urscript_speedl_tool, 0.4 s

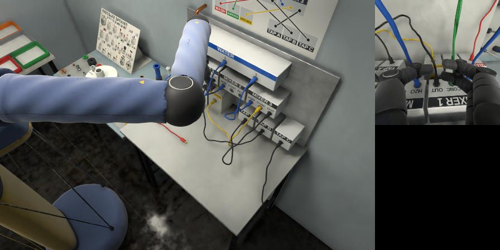R 15 913 912, 8 98 17, -67 -8 74, 15, tips 0 -20 159, 15 18 160, -15 17 160. Base. Camera 1961, -5 80 60, 100 6 0

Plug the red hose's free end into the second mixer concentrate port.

speedl(in_tool([0.077, 0.008, -0.017, 0.05, 0.05, -0.04]), a=5)
rq_move(230)
set_thumb([0.000, 0.000, 0.000])
set_index([0.000, 0.000, 0.000])
set_middle([0.000, 0.000, 0.000])
set_base([0.000, 0.000, 0.000])
